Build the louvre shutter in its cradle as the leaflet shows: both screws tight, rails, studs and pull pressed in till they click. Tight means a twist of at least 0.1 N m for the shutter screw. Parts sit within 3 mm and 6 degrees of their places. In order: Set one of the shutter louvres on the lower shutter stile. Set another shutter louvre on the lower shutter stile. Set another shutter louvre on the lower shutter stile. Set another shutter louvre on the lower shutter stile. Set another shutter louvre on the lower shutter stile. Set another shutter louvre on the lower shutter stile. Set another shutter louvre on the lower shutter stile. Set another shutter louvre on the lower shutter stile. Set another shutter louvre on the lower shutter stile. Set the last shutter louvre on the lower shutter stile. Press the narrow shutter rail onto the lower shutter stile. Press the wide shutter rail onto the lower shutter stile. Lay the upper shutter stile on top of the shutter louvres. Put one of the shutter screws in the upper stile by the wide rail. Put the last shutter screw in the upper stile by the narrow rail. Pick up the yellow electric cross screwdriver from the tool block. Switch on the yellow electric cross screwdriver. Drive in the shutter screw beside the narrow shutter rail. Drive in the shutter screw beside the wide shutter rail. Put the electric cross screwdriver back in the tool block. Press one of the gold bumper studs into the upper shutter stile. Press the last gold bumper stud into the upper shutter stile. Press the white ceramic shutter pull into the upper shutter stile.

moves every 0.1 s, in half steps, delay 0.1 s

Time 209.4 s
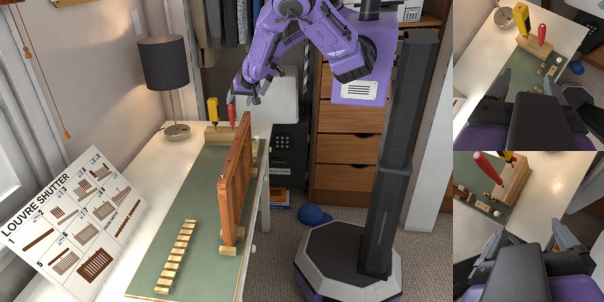C530 R529640625450581468456509590094e632562659 L504618542464576554593524528071e535526448

L459528585523454508500
L462526590523454506500
L463526592525456505500
L463518592526458502500
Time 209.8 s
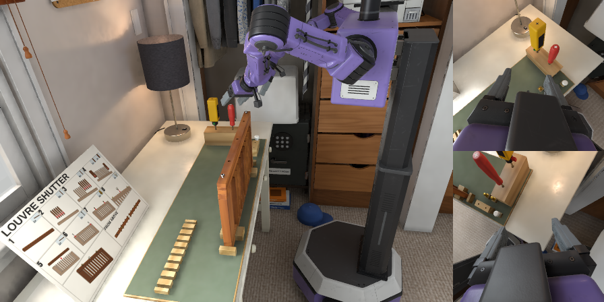C530 R529640625450580468456509590094e632562659 L497623555447568551581523554071e523539460

L463510592525458500500
L462498590523458497500
L461490584523458492500
L457482577521458489500
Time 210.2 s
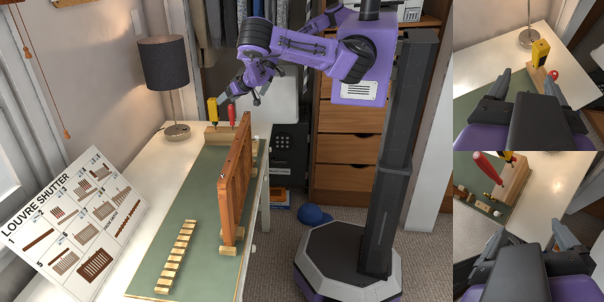C530 R529640625450580468456509590094e632562659 L490624569435562544564514575071e519545476

L456478571520460483500
L454476563517460480500
L455478556513462473500
L456482546506466469500
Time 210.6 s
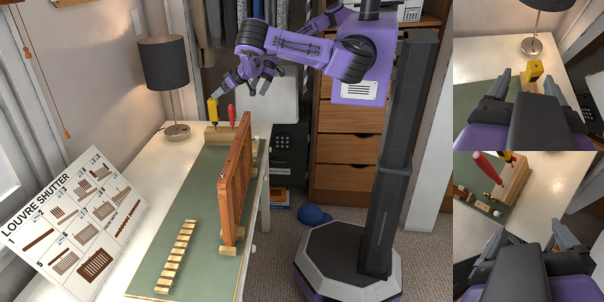C530 R529640625450580468456509590094e632562659 L481620582432565534543498590071e520547488

L463490538502470465500
L472502528495476462500
L481510519490480460500e507528546
L488518511485486458500e505538547
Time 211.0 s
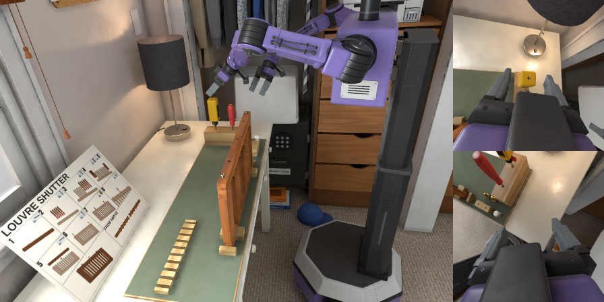C530 R529640625450580468456509590094e632562659 L476619587440577524528492596071e522549497

L497526506480490458500e508542550
L499526503480492463500e512540548
L503524501482496471500
L504514498488498482500
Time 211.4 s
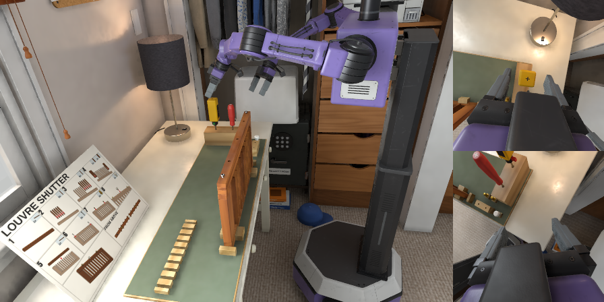C530 R529640625450580468456509590094e632562659 L475623588458590511521497598071e523556505

L504508498
hold
hold
hold
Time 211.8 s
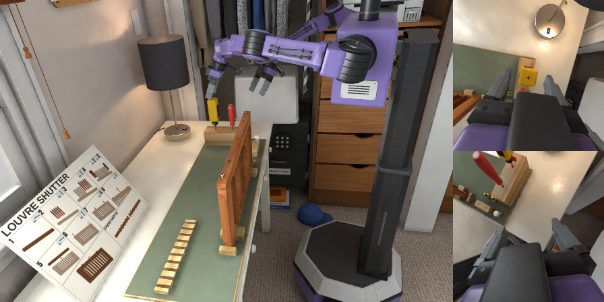C530 R529640625450580468456509590094e632562659 L475625588464593508520500598071e524557507

hold
hold
L496522502501500502486
L491546505499500503500
L489566506
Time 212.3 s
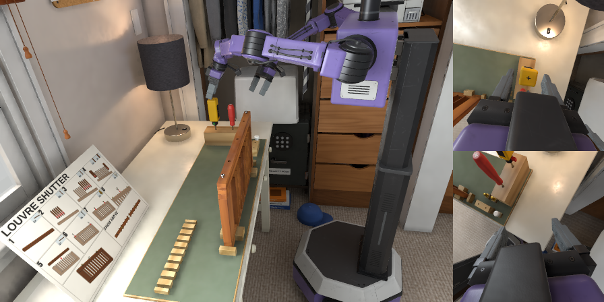C530 R529640625450580468456509590094e632562659 L475629588463593507520500598057e524559507

L489570506499500503500
L495568503e504538512
L498562501e503536510
L499556498e501536506
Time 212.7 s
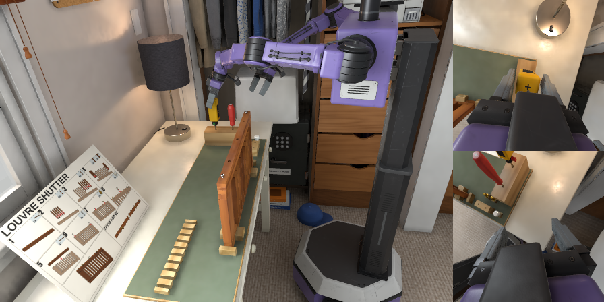C530 R529640625450580468456509590094e632562659 L473640589462592507520501598057e525565510

L500552500
L500536500
L500518500
hold
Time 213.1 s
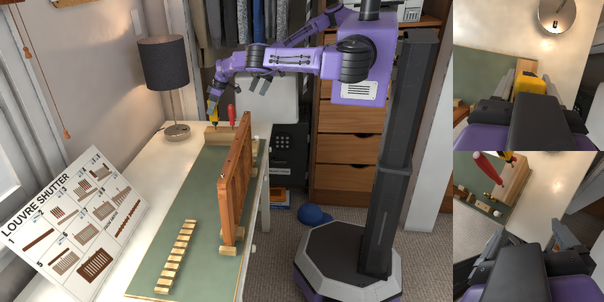C530 R529640625450580468456509590094e632562659 L473646589462592507520501598057e526569512

L499500498500498500460
L499498498500498500460
L500500500500500500460
L500500500500500500490
L500496500500500500490
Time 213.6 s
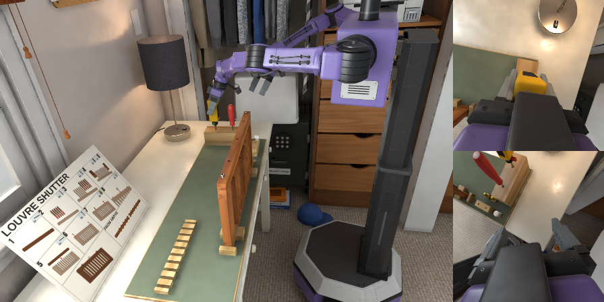C530 R529640625450580468456509590094e632562659 L473646589462592507520501598046e526569512

L500480500500500500490
L500460500
L499436498
L502422499
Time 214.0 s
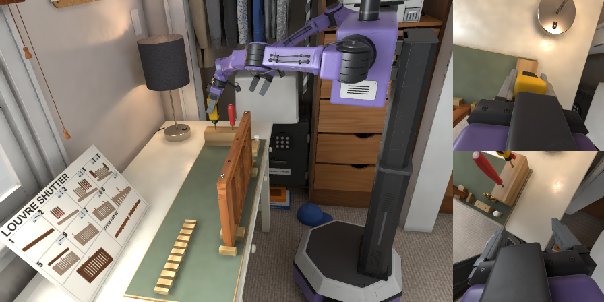C530 R529640625450580468456509590094e632562659 L473641589463592507520501598046e525566511

L502414499e495456487
L502412499e497458486
L504406491e494454476
L511400478e491444462
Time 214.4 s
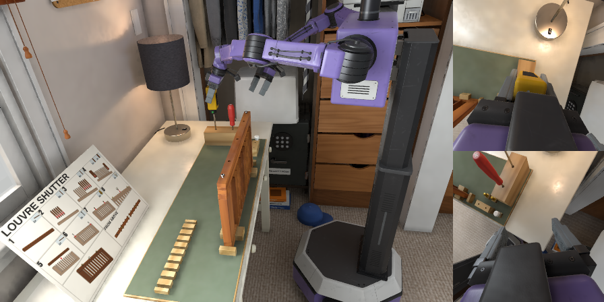C530 R529640625450580468456509590094e632562659 L473627589462592507520501598046e525559508

L523394458
L534394437
L544400420
L549408408e494428395
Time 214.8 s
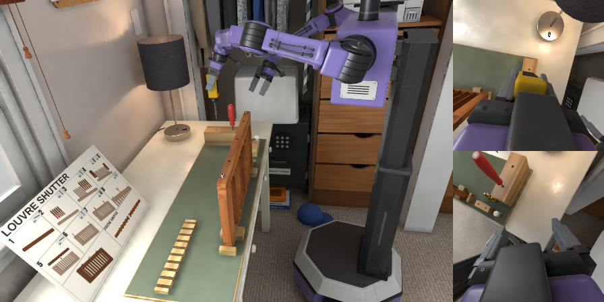C530 R529640625450580468456509590094e632562659 L478610580462592508520500598046e523546496

L552414402e499438392
L554418401
L554420401
L556420400
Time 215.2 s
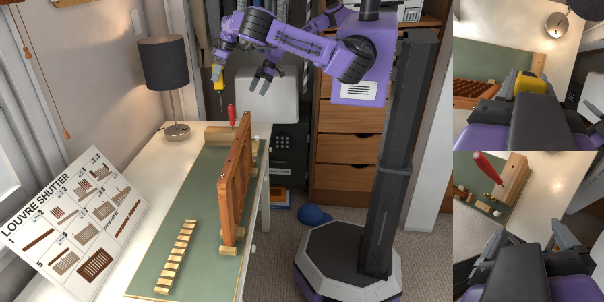C530 R529640625450580468456509590094e632562659 L487595562462592508520500598046e523536478

L557424399499500498500e525462394
L558428397
L559436394
L563442392
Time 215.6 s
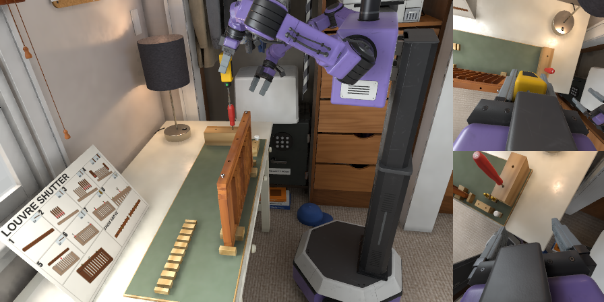C530 R529640625450580468456509590094e632562659 L497584545462592508520500598046e528530460

L564450391498500496500e540498393
L565458393
L557470406
L545478426
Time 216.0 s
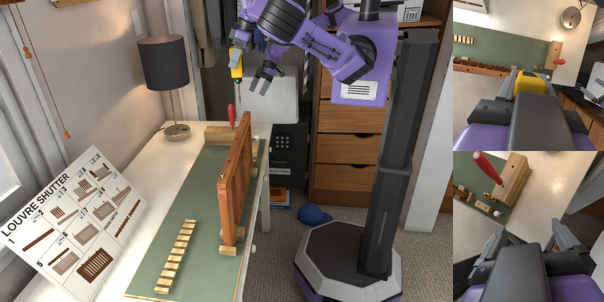C530 R529640625450580468456509590094e632562659 L506577530463592508521500598046e535531442

L526488455499498498500
L514494479
hold
hold
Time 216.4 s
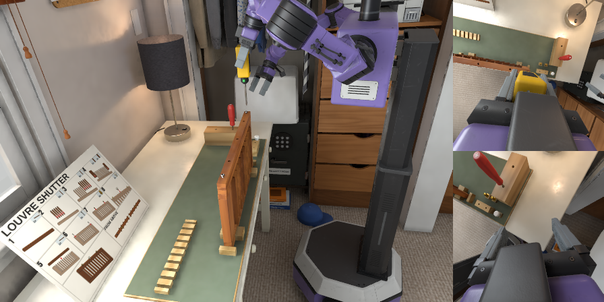C530 R529640625450580468456509590094e632562659 L509576525463593507520500598046e538532437

hold
hold
hold
hold
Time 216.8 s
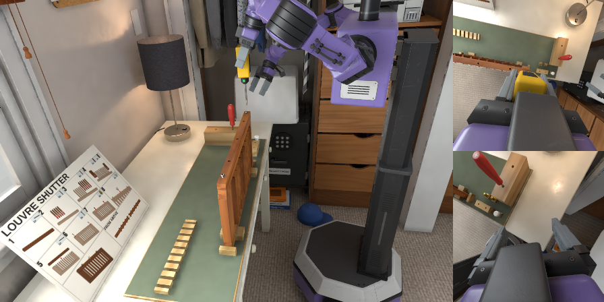C530 R529640625450580468456509590094e632562659 L509576525463593507520500598046e538532437

L503498501
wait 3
L499506498
L496516500
L496524500
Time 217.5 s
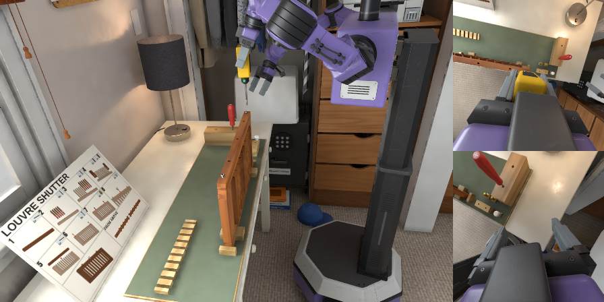C530 R529640625450580468456509590094e632562659 L509577525463593507520500598046e538532437

L496522502
L498520501
L500518500
L502516499
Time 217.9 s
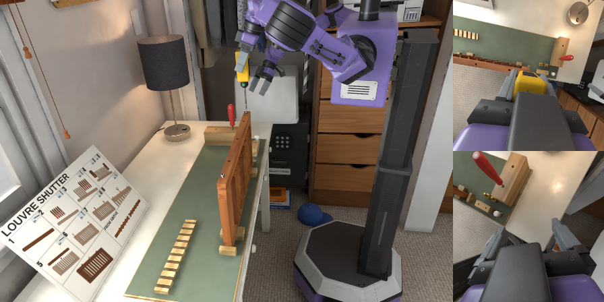C530 R529640625450580468456509590094e632562659 L509581525463593507520500598046e537533437

L502514499
L502510499
hold
L500506500
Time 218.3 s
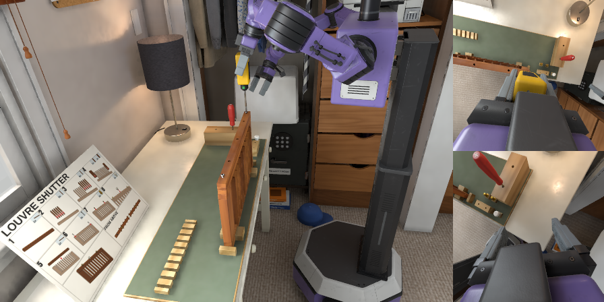C530 R529640625450580468456509590094e632562659 L509583525463593508520500598046e537534437

hold
hold
hold
L500506500
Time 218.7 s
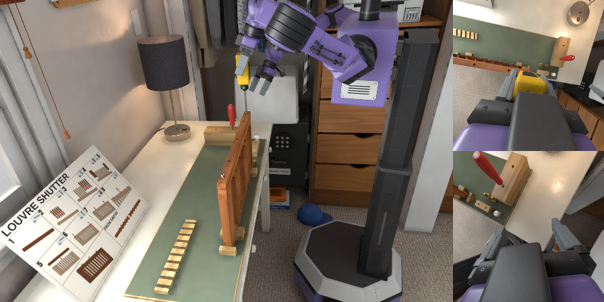C530 R529640625450580468456509590094e632562659 L509583525463593507520500598046e537534437

hold
L500508500
hold
hold
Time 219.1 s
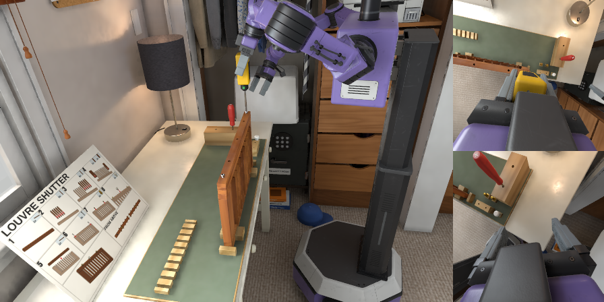C530 R529640625450580468456509590094e632562659 L509583525463593507520500598046e537534437

Le495510498
hold
hold
L499508498
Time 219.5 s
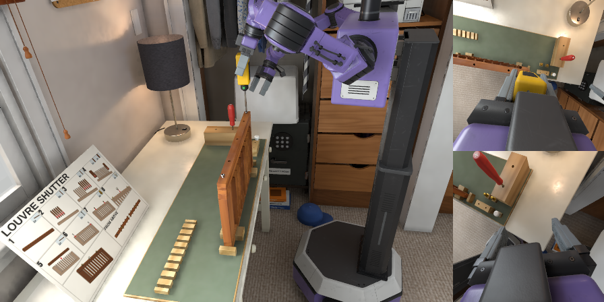C530 R529640625450580468456509590094e632562659 L509583525463593507520500598046e536534437

hold
L500510500
hold
hold
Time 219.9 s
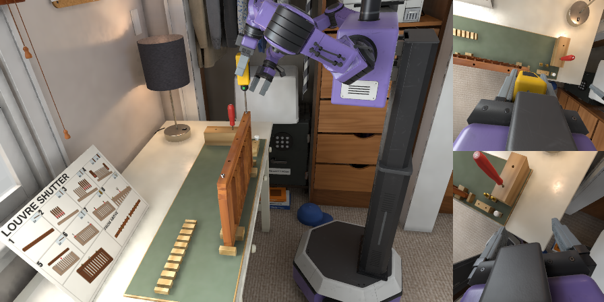C530 R529640625450580468456509590094e632562659 L509583525463593507520500598046e536535437

hold
hold
L497510499
hold
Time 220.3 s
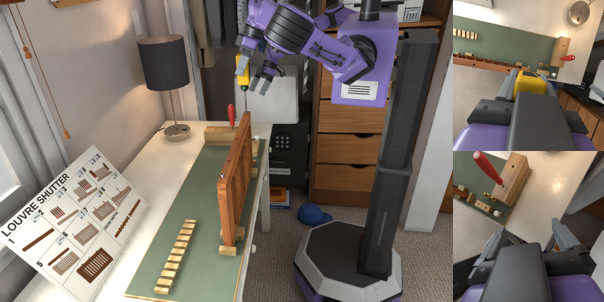C530 R529640625450580468456509590094e632562659 L509583525463593507520500598046e536535437

hold
hold
L500510500
hold
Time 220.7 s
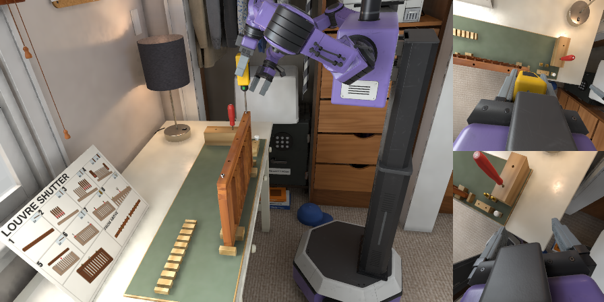C530 R529640625450580468456509590094e632562659 L509583525463593507520500598046e536535437

L500510500
hold
L497510499
hold
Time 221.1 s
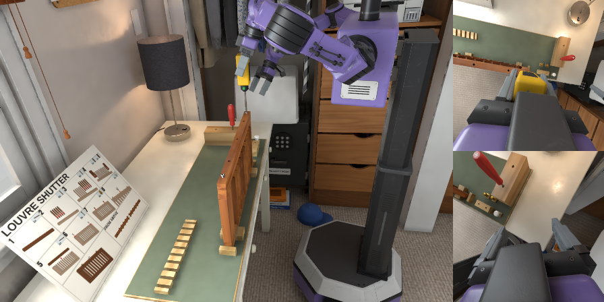C530 R529640625450580468456509590094e632562659 L509583525463593507520500598046e536535437

hold
hold
hold
hold
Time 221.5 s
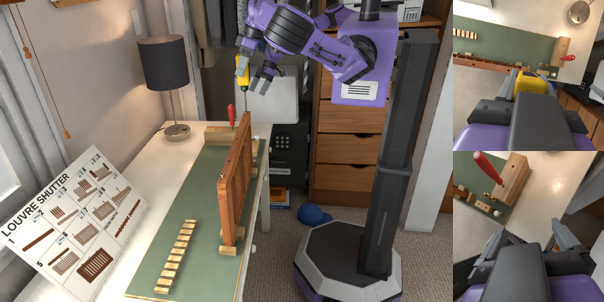C530 R529640625450580468456509590094e632562659 L509584525463593507520500598046e536535437

hold
hold
L500510500
hold
